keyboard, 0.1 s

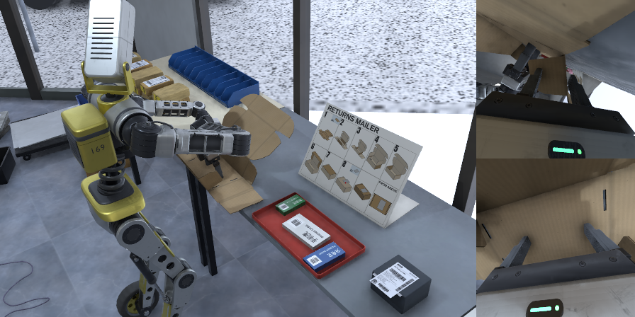R -177 1132 1584, 16 98 8, 47 0 -88, 105. L -173 1101 1740, 40 31 -86, 86 21 47, 52. Base. Camera 1948, -4 57 82, 100 7 0

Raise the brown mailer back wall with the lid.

R> x1 L> s5 k1 l2 x16
